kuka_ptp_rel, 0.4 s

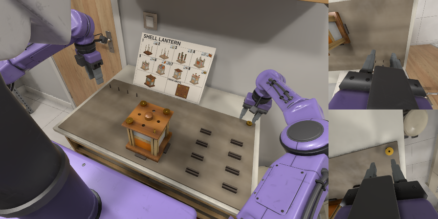R joints 114 24 37 52 -21 -85 40, 666 -305 72, 6 0 -100, -7 -100 -1, 44. L joints 108 69 96 103 -22 -143 -103, 461 344 217, 0 0 -100, 28 96 0, 44. Torso joints 724. Base. Camera 39 -136 626, 65 26 -71, 40 -92 3

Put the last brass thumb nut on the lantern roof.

R: PTP_REL {A1 -5.26, A2 -1.59, A3 1.15, A4 -8.79, A5 1.60, A6 -1.89, A7 -6.11}
L: PTP_REL {A1 0.02, A2 0.05, A3 0.00, A4 0.06, A5 0.01, A6 0.00, A7 0.01}
